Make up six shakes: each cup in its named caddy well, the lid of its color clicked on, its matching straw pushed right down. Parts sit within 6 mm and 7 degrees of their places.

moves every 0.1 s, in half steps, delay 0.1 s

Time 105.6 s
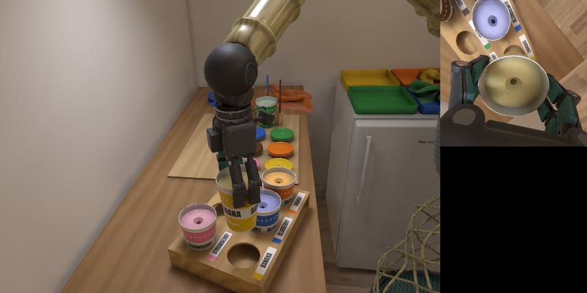C529 R500598379500600500526500403083e572490461

Re496502505
hold
hold
hold
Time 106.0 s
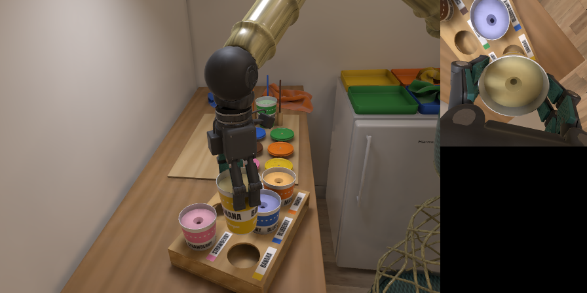C529 R500598379500600500526500403083e572490462

hold
R502496501
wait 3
R502502501
R500508500
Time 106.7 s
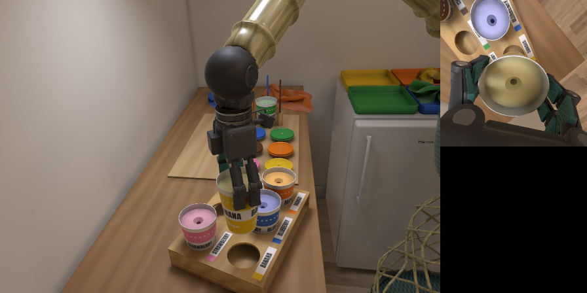C529 R500598379500600500526500403083e572490462

R500516500
R500524500
R501536498
R501544498e485524496
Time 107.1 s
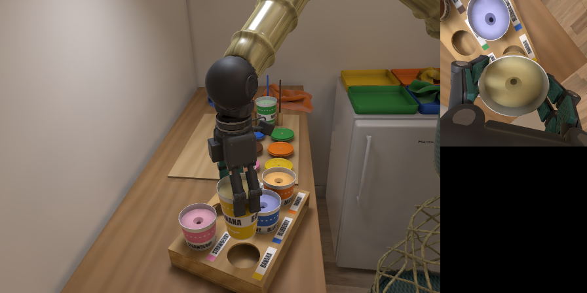C529 R500604379500600500526500403083e570493461

R501550498e473538512
R500554500e471542515
R500552500e479534504
R501548498e485528496
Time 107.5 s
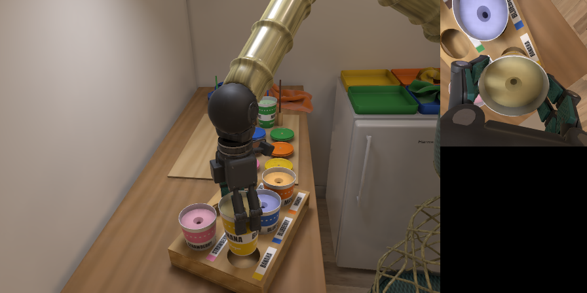C529 R499616379501600500526500403083e565501462

R501542498e482530504
R500536500e479534514
R500530503e483530512
R502526501e490518503
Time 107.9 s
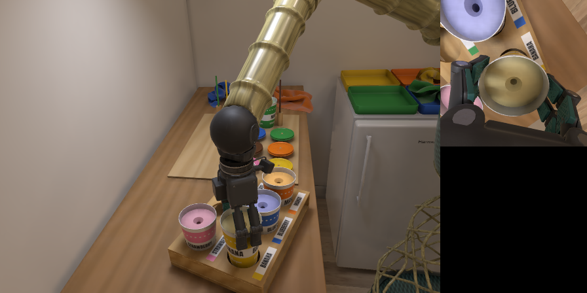C529 R499625379500600500526500403083e561508464

R503520500e494512498
R502514501e497508498
R500510500e498506499
R500504500e498504499
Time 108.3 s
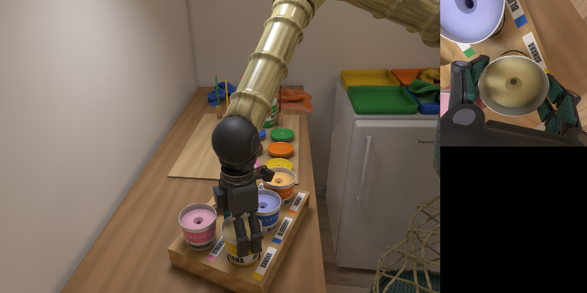C529 R500629379500600500526500403083e560510463

Re498500499
hold
hold
hold
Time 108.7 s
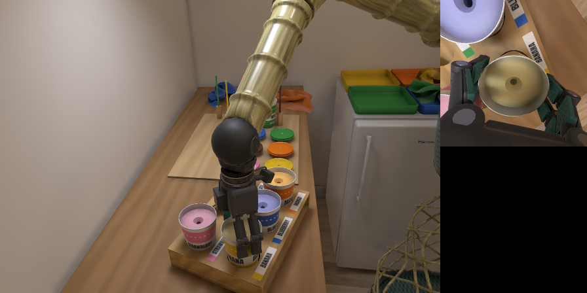C529 R500630379500600500526500403083e560510463

hold
R500498500
R502502501
R502504501
hold
R501502498
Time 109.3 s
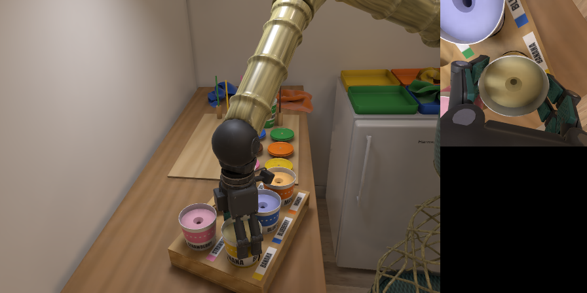C529 R500630379500600500526500403083e560510463

R503504500
R502504501
R500502500
R500498500
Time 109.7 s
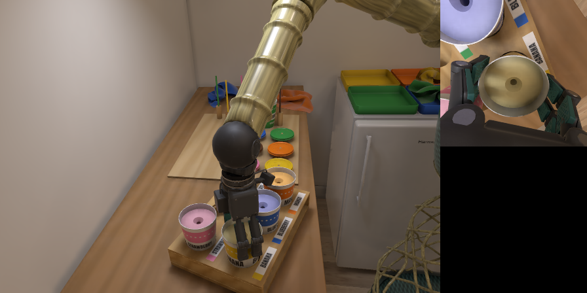C529 R500631379500600500526499403083e560511463

hold
hold
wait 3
R502500501500500500521
hold
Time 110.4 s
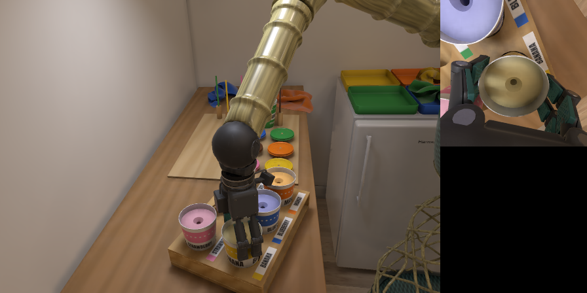C529 R500631379500600500526500403083e560511463

hold
hold
hold
hold
R500492500
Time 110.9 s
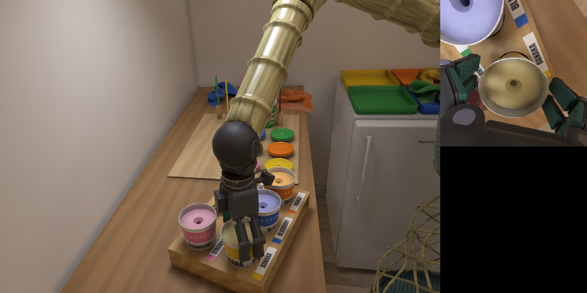C529 R500631379500600500526500403104e560511463

R500486500
R500474500
R500464500
R499452504
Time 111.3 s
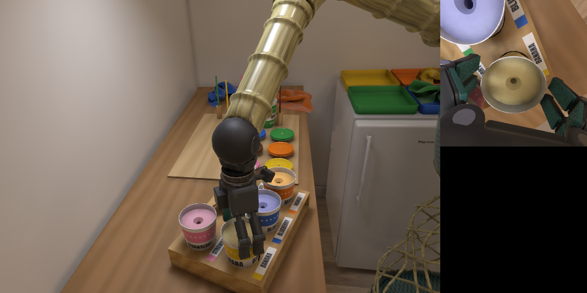C529 R500627379500600500526500403104e561508464

R500444513
R503448538500498500500e512464540
R508458562500494500500e512464560
R507476582500492500500e510470571
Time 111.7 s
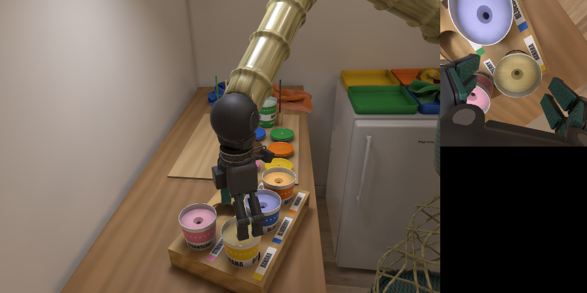C529 R500616385500600500527500404104e564500472

R507488592500492500504e510476576
R508496595501494498500e510480579
R509500593501494498500e511484574
R506500593501492498500e514486574
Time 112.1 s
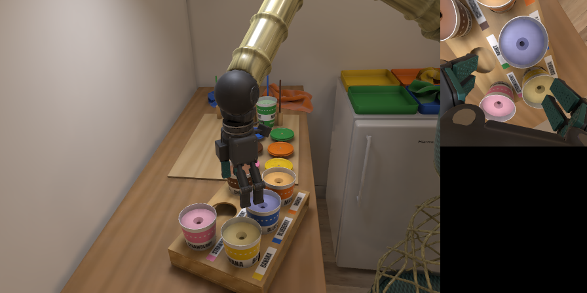C529 R502614405500600500532500405108e567495489

R506498593500492500500e515488575
R508498595500492500500e517488576
R509500596501492498500e519490573
R509500593501492498503e520492572
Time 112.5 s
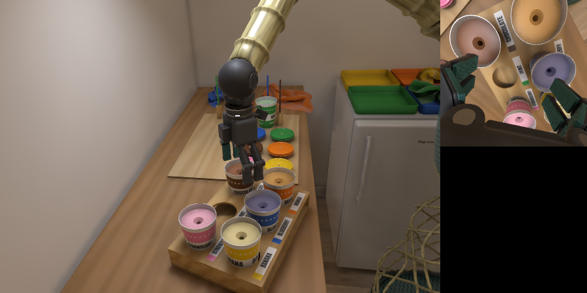C529 R503614423499600499537500407108e569493501

R507500592501492498500e522496573
R506498596502494501500e524496574
R509498596500494500497e528498575
R509498596501492498500e530498572
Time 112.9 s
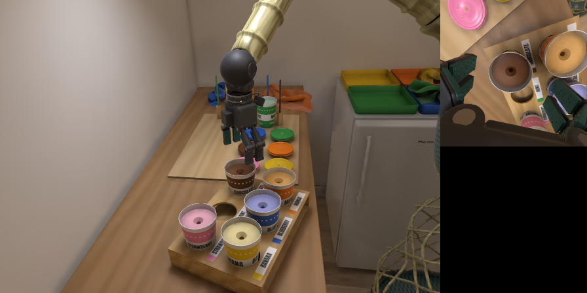C529 R505614446499600500543500410111e576491522

R508500595501492498500e530502569
R507500592500492500500e531502567
R509502593502492501500e531504567
R509510593503494500500e529510563
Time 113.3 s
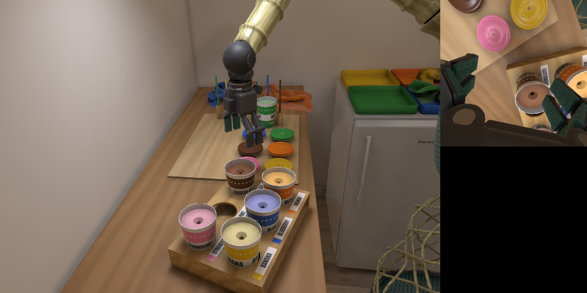C529 R507614467500600499549500413108e583492538

R508522585501494498500e523516556
R503546558e505526536
R501566531500498500500e485532513
R500572510e475532496
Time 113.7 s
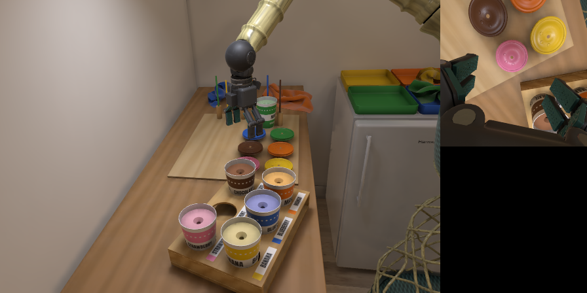C529 R509621483500600499552499415108e585497547

R500564500e475528490
R501550498e479522491
R503540500e482518494
R501528498e489514494
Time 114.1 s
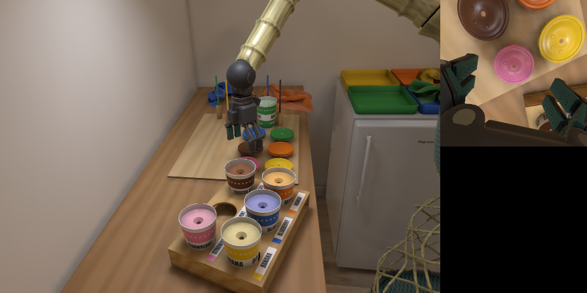C529 R509633483500600499552499415108e581502545

R500518497e492510497
hold
R500500500
hold
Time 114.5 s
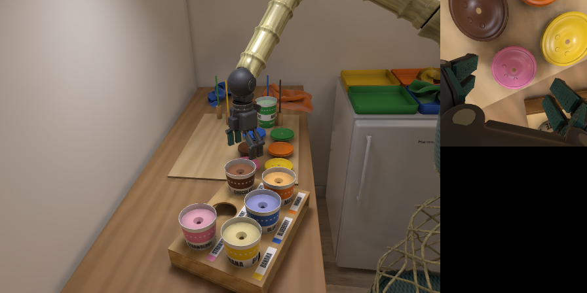C529 R509638483500600500552500415108e579504545

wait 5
R500500497
hold
hold
R500498500
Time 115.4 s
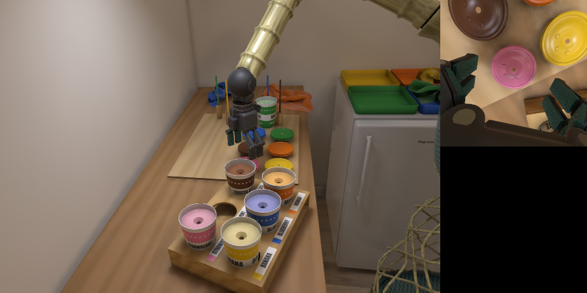C529 R509638483500600500552500415108e579504544

R500500500
R500504500
R501512498
R501518498
R500526500
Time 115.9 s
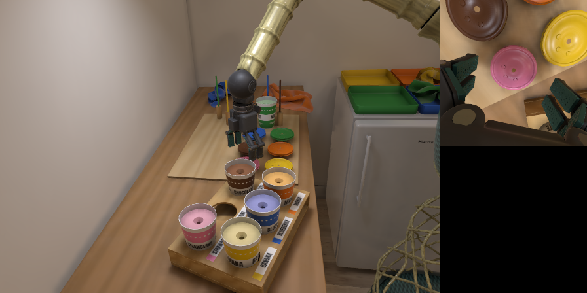C529 R509640483500600500552500415108e578505544

R500534500
R500538500e485522496
R502540501e485524496
R502536501e486520495
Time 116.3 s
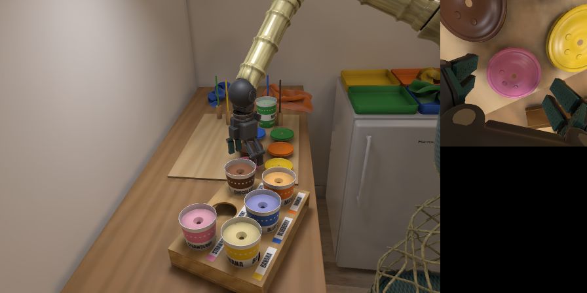C529 R509648483500600500552500415108e575509543

R501528498e489516494
R501520498e491512495
R500514500e494508498
R500506500e497504498
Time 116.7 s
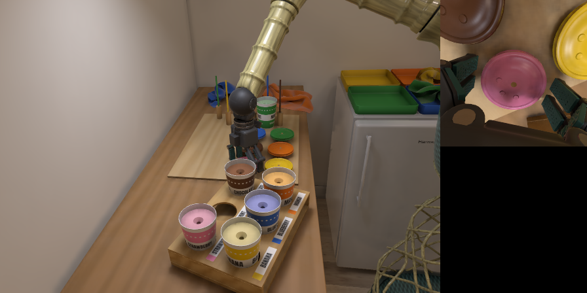C529 R509653483500600500552500415108e573512542

Re498502499
hold
hold
hold
R500500500500500500478
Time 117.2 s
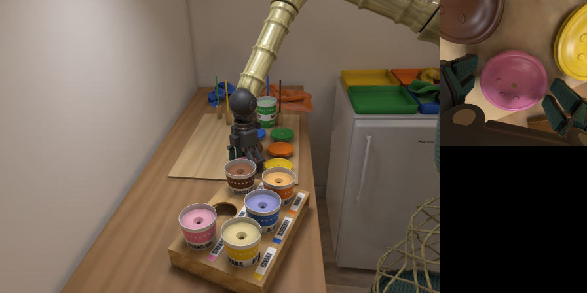C529 R509653483500600500552500415108e573512542

hold
hold
hold
hold
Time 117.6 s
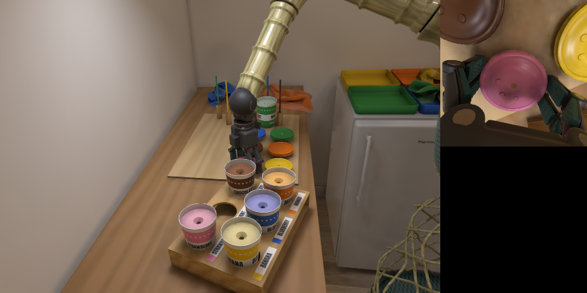C529 R509653483500600500552500415093e573512542

hold
R501494498500500500490
R500486500
R500474500
R501462498
R501450498e518474509
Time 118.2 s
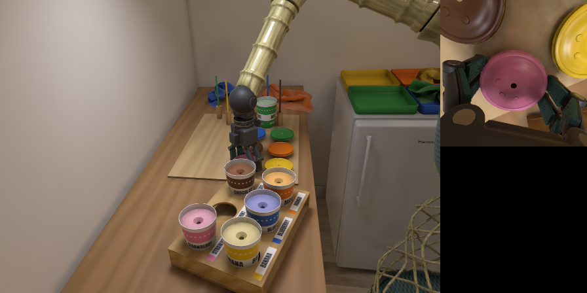C529 R509649483500600499552500415093e575509542

R503440500e523472513
R502426501e530464513
R500416500e534460511
R500408497e535458510
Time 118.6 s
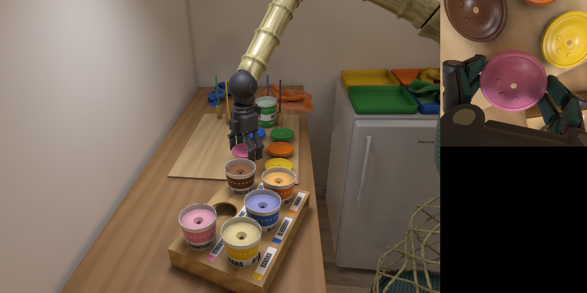C529 R509635484499600500552500415093e582501545

R499406492501500498500e534458506
R493408482e525462497
R487414467501502498500e515466484
R480432447500506500500e497474465
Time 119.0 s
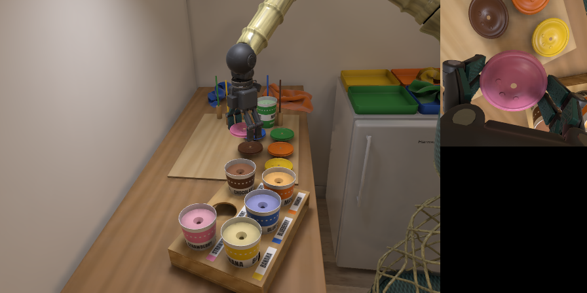C529 R509617482500600500552500415093e587494546

R472452428500506500500e482482448
R468476417500506500500e466494436
R466494413500508500500e460504431
R466502413500510500500e458508430
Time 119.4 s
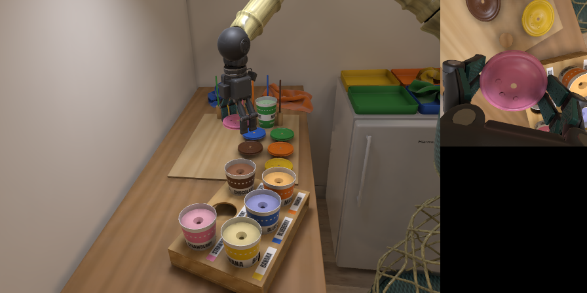C529 R503606467500600500548500412093e583490535

R467502411499508502500e460510428
R467500411499508502500e464510429
R467500411499508502500e466514426
R466500410499508502500e468516424
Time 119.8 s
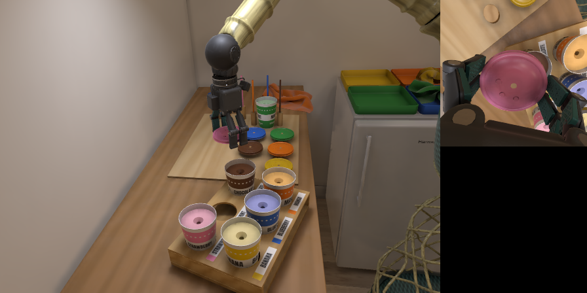C529 R495606446501600500542500409093e573493515

R467500409500508500500e468518424
R466500410500508500500e470520424
R467500409499508502500e473524424
R469500410500508503500e475526425
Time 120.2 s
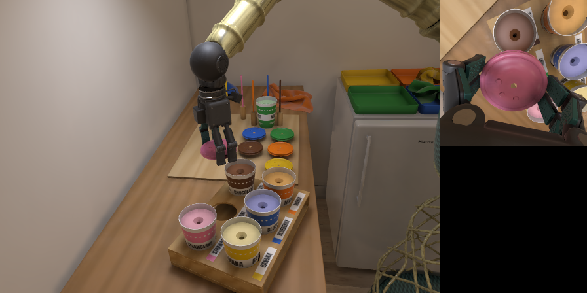C529 R488606429501600500537500407093e567496502

R469500413500508503500
R468502414499508502500
R468502417499508502500
R472504428499508502500e485534435
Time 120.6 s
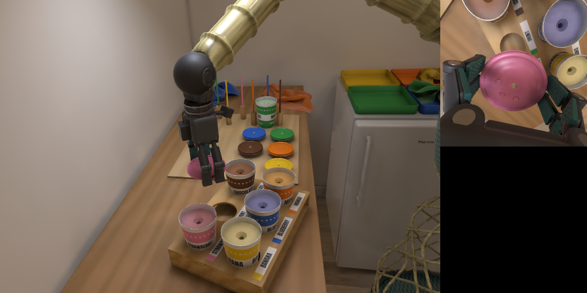C529 R480606407501600500530500405093e561504481

R478510440499506502500e488534447
R484514455e489528459
R489518469500502500500e490522470
R493518482500502500500e493516482
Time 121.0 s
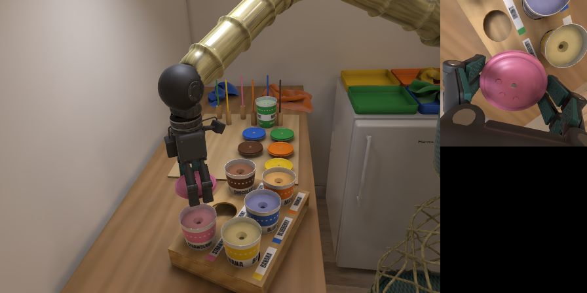C529 R476609395501600500526500404093e558511471

R498514493e498510493
R501508498e500504500
Re500500503
hold
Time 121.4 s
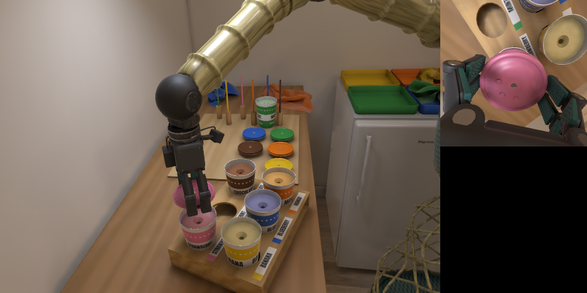C529 R475611393500600500526500403093e558512470

hold
R500502500
R500506500
R500514500
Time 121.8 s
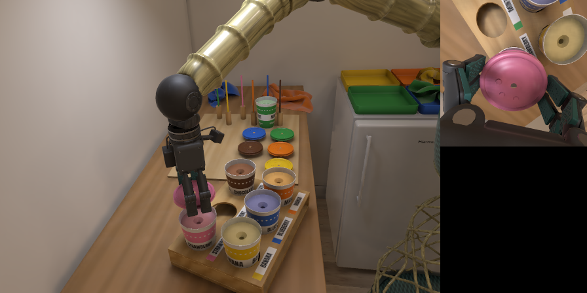C529 R475612393500600500526500403093e558513470

R500520500
R500524500
R500528500
R500530500
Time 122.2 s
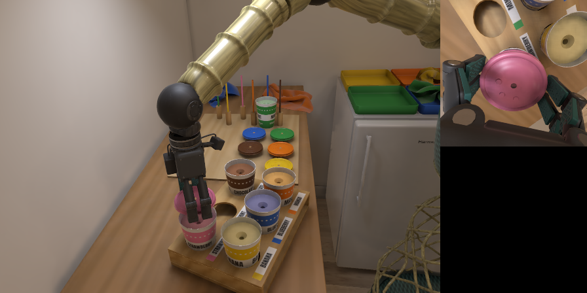C529 R475617393501600500526500403093e557515469

R500532500
R500528500
R502520501
R502512501
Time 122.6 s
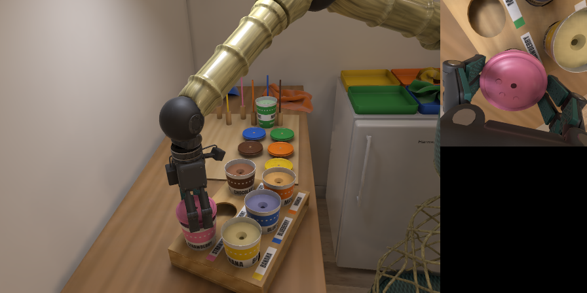C529 R475623393501600500526500403093e556518468

R500508500
Re498506503
hold
hold
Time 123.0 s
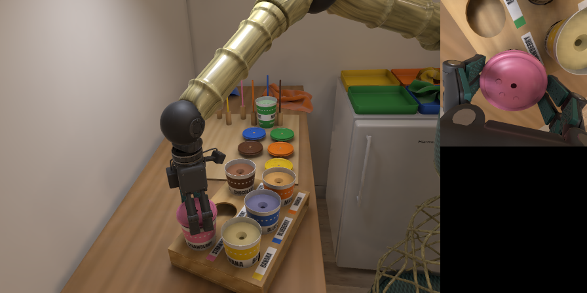C529 R475625393500600500526500403093e555519469

hold
R501500498
R500504500
R500506500
R500506500
